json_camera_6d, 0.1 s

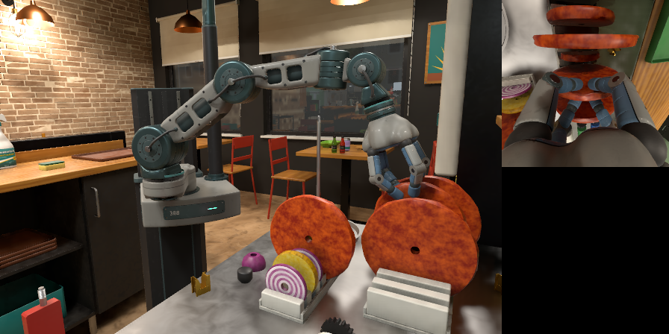R 323 47 694, 31 95 -1, 17 -7 -98, 20, tips 0 -19 156, 20 0 156, 0 20 157, -20 0 156. Base. Camera 382, -3 -98 -19
{"arm": {"position": [0.323, 0.047, 0.694], "rotation": [0.935, -0.305, 0.181, 0.169, -0.066, -0.983], "gripper": 0.020, "thumb": [0.000, -0.019, 0.156], "index": [0.020, 0.000, 0.156], "middle": [0.000, 0.020, 0.157], "ring": [-0.020, 0.000, 0.156]}, "base": [0.000, 0.000, 0.000]}

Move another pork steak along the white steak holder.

{"arm": {"position": [0.309, -0.007, 0.689], "rotation": [0.926, -0.325, 0.193, 0.180, -0.071, -0.981], "gripper": 0.005, "thumb": [0.000, 0.009, 0.137], "index": [-0.022, 0.000, 0.124], "middle": [0.000, -0.022, 0.124], "ring": [0.020, 0.000, 0.125]}, "base": [0.000, 0.000, 0.000]}
